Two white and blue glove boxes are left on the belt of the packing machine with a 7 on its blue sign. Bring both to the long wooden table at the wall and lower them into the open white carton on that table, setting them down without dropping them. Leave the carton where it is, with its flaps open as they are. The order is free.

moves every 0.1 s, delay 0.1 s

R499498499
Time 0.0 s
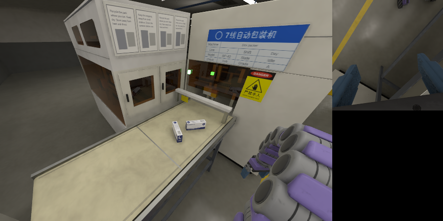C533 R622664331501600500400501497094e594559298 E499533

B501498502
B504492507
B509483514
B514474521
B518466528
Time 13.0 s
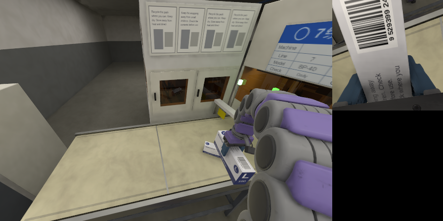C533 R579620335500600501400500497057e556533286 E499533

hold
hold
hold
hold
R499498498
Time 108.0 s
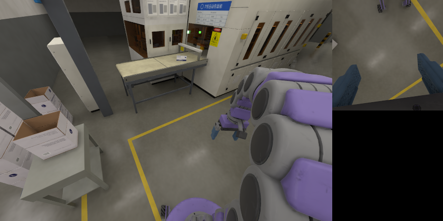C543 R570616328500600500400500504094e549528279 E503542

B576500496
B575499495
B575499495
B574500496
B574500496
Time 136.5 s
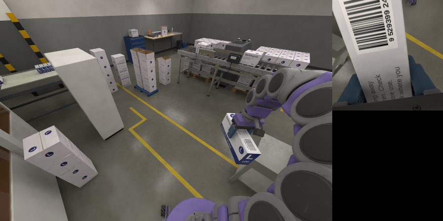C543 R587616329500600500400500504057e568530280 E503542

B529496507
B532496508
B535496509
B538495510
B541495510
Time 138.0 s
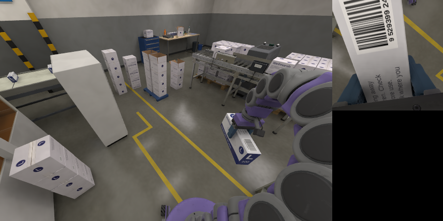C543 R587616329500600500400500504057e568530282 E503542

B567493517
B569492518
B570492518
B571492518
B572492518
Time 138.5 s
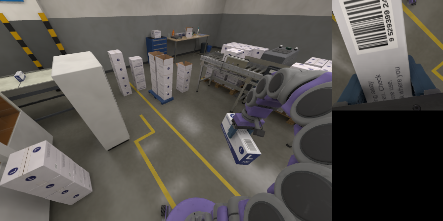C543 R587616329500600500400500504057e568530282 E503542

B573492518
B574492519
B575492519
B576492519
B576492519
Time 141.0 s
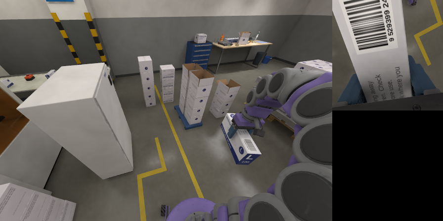C543 R586616329500600500400500504057e568530281 E503542

B549495512
B548495512
B544495512
B541495511
B538495509
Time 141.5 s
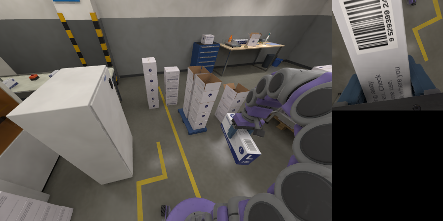C543 R586616329500600500400500504057e568530280 E503542

B535495509
B532496508
B529497507
B526497507
B523497506
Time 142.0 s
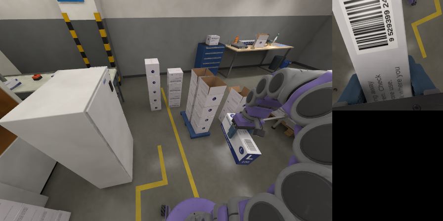C543 R586616329500600500400500504057e568530279 E503542

B519498505
B516498504
B512499503
B509499502
B506499501
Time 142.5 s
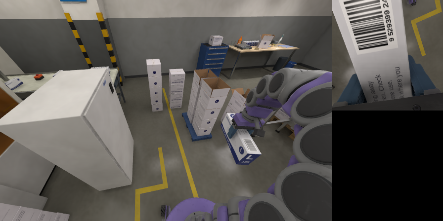C543 R586616329500600500400500504057e568530278 E503542

hold
hold
hold
hold
hold
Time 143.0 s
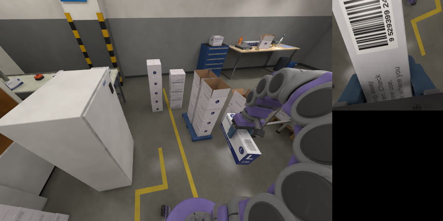C543 R587616329500600500400500504057e568530278 E503542

B501500500
B504500501
B507501502
B511501502
B516501503
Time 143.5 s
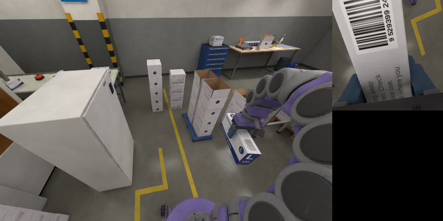C543 R587616329500600500400500504057e568530279 E503542

B520502504
B524502505
B528503505
B531503506
B535503507
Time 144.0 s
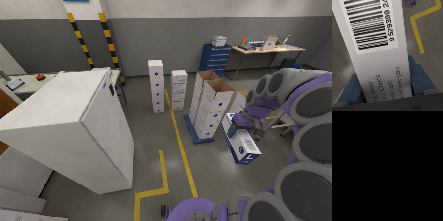C543 R586616329500600500400500504057e568530280 E503542

B538503508
B542504508
B545504509
B549505510
B551505511
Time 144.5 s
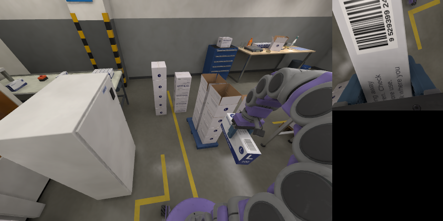C543 R587616329500600500400500504057e568530281 E503542

B554505511
B557505511
B560506512
B562506512
B564506513
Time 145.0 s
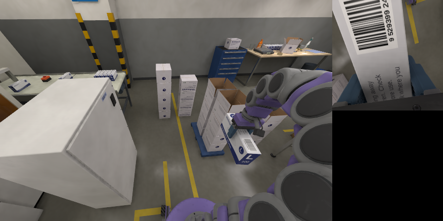C543 R586616329500600500400500504057e567530282 E503542

B567507514
B568507514
B570507514
B571507514
B573507514
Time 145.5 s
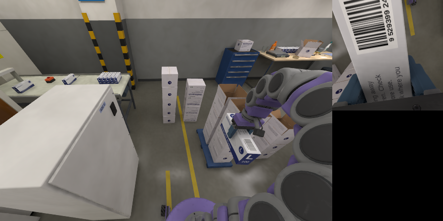C543 R586616329500600500400500504057e567530282 E503542

B574507515
B574507515
B575507515
B575508515
B576508515
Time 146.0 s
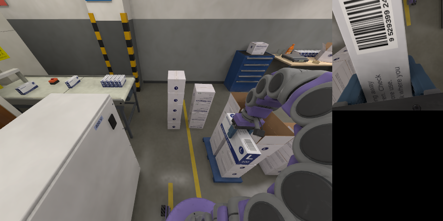C543 R586616329500600500400500504057e567530282 E503542

B576508515
B575507515
B575507515
B575507515
B573507515
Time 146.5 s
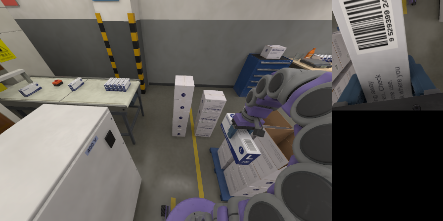C543 R586616329500600500400500504057e567530282 E503542

B573508515
B571508514
B570507514
B568506514
B566506514
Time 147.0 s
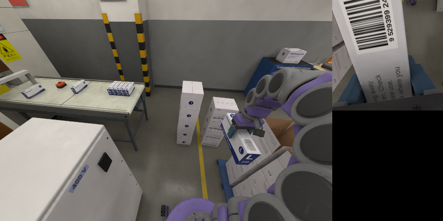C543 R586616329500600500400500504057e568530282 E503542

B564506513
B562506512
B560506512
B557506512
B554505511
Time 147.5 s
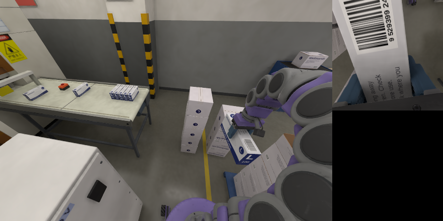C543 R587616329500600500400500504057e568530281 E503542

B552505510
B549505509
B545504509
B541504509
B538504508
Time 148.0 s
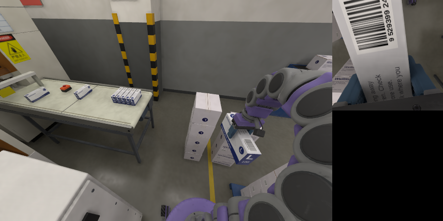C543 R587616329500600500400500504057e568530280 E503542

B534503507
B531502506
B528502505
B524502505
B519502504
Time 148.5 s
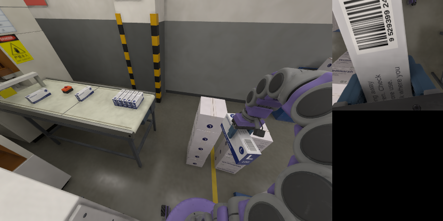C543 R587616329500600500400500504057e568530279 E503542

B515502503
B512501502
B508501502
hold
B505499504
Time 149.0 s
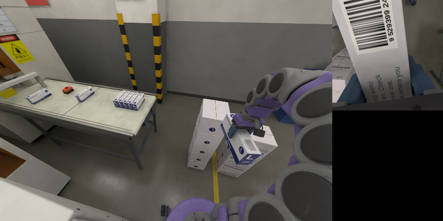C543 R587616329500600500400500504057e568530278 E503542

B513497512
B525496523
B536495533
B547494543
B554493550
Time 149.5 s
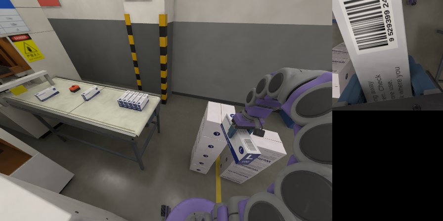C542 R587616329500600500400500504057e568530282 E503542

B560492555
B564492558
B565493560
B563493558
B559493554
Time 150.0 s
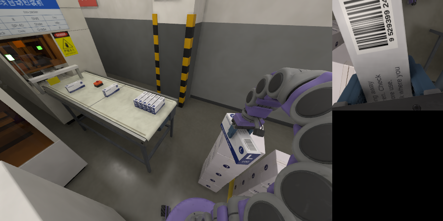C543 R586617329500600500400500504057e566530282 E503542

B553494549
B544494541
B534495531
B523497520
B511498510
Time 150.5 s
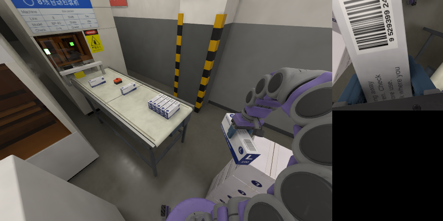C543 R586616329500600500400500504057e567530278 E503542

hold
hold
hold
hold
hold
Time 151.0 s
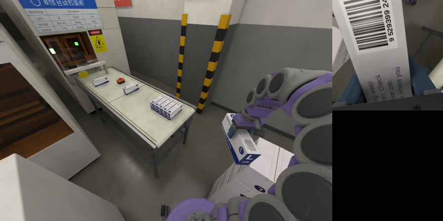C543 R587616329500600500400500504057e568530278 E503542

hold
B501500499
B507502495
B517504488
B527506481
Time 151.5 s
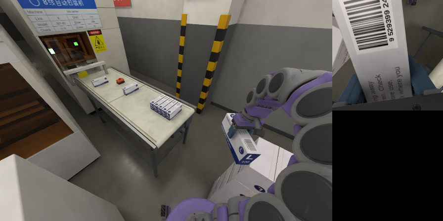C542 R586616330500600500400500504057e568530280 E503542

B536507475
B544509469
B551510463
B558511459
B563511456
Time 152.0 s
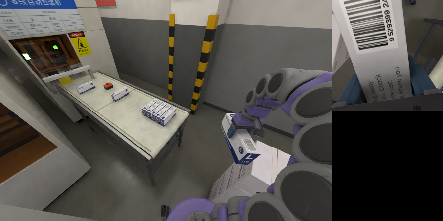C542 R586616330500600500400500504057e568530282 E503542

B565511454
B567512452
B567512452
B566512454
B562511456
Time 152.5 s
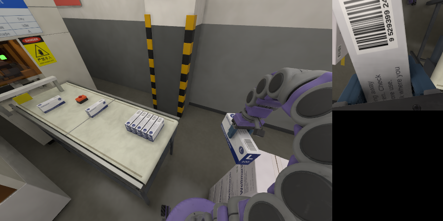C543 R587616329500600500400500504057e569530281 E503542

B558511459
B552510463
B545509468
B536507474
B528505480
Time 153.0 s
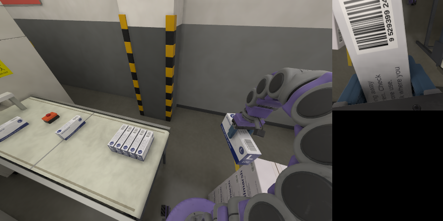C543 R587616329500600500400500504057e569530279 E503542

B518504487
B508502494
B504500498
B508500498
B514500495
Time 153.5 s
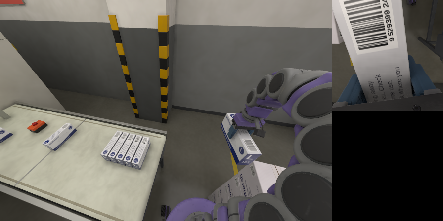C542 R587616329500600500400500504057e569530279 E503542

B521500492
B528500490
B534500488
B540499486
B546499484
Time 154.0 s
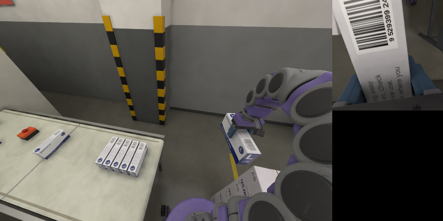C543 R587616329500600500400500504057e569530281 E503542

B552499483
B556499481
B560499479
B564498478
B567498477
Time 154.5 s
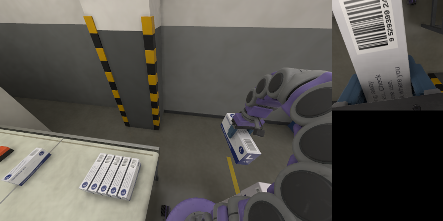C542 R587616329500600500400500504057e569530282 E503542

B570498476
B572499475
B572499475
B573498475
B573498475
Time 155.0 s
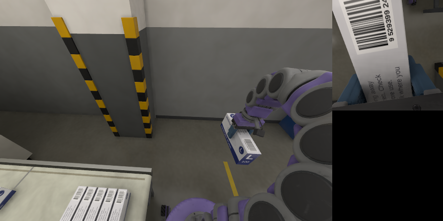C543 R587616329500600500400500504057e569530282 E503542

B572498475
B570498475
B568498476
B566499477
B563499478
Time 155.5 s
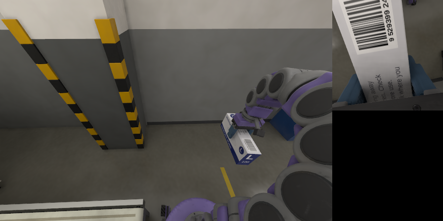C543 R587616329500600500400500504057e569530281 E503542

B559499480
B555499481
B549499483
B544499485
B539499487
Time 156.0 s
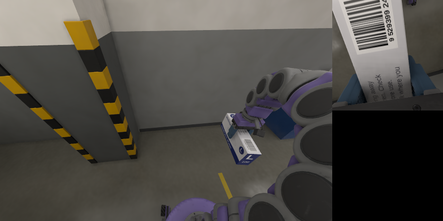C543 R587616329500600500400500504057e569530280 E503542

B533499488
B526500490
B520500493
B513500496
B506500498
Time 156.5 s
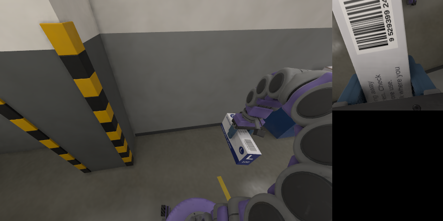C543 R587616329500600500400500504057e568530278 E503542

B502500498
B504499496
B508498493
B513496490
B517495486
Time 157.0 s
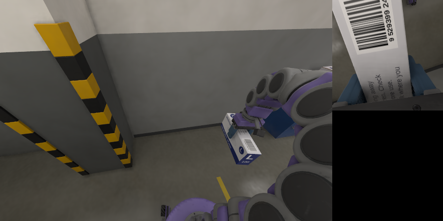C543 R587616329500600500400500504057e569530279 E503542

B521494482
B525493478
B529492475
B533491472
B536490470
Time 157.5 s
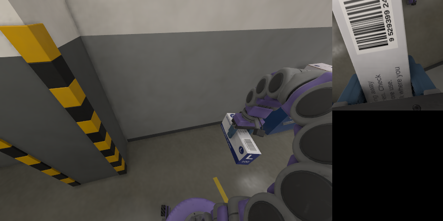C543 R587616329500600500400500504057e570530280 E503542

B540489467
B543487463
B547486460
B550485458
B553485455
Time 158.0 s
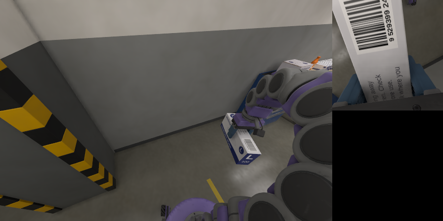C543 R587616329500600500400500504057e571530281 E503542

B556483452
B558482450
B561481448
B562481447
B565480445
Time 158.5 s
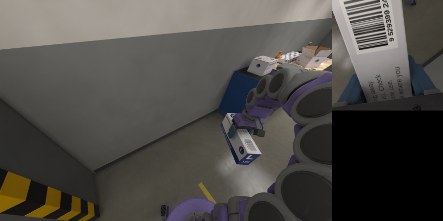C543 R587616329500600500400500504057e572530281 E503542

B566480443
B568479442
B569478441
B570478440
B571478439
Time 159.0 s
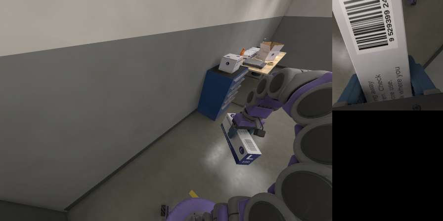C543 R587616329500600500400500504057e572530281 E503542

B572477438
B572477438
B572477438
B572477438
B573477438
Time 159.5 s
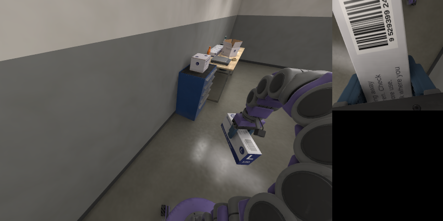C543 R587616329500600500400500504057e572530281 E503542

B572478439
B571478439
B570478440
B568479442
B567479443
